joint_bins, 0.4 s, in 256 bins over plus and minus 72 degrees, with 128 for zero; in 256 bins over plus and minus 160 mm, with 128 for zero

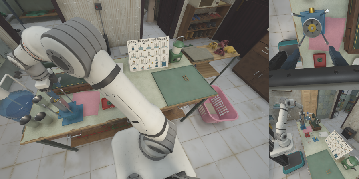R joints -49 32 85 0 63 -39, 452 445 310, 0 0 -100, 100 -4 0, 75. Torso joints 580. Base. Camera -7 129 801, 56 -17 -81, -30 -96 0

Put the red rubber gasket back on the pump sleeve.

139 118 155 128 111 117 173 128 128 128 128
